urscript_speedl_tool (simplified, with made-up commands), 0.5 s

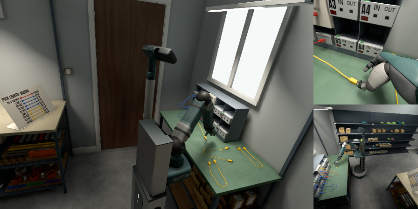R 557 848 1300, -13 86 50, 98 2 22, 21, tips 15 22 125, 15 72 125, 6 43 74. Base. Camera 918, 4 41 91, 100 -10 0

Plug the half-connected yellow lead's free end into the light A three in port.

speedl(in_tool([-0.006, 0.002, 0.011, 0.00, 0.00, 0.00]), a=5)
rq_move(200)
set_thumb([0.000, 0.000, 0.000])
set_index([0.000, 0.000, 0.000])
set_middle([0.000, 0.000, 0.000])
set_base([0.000, 0.000, 0.000])
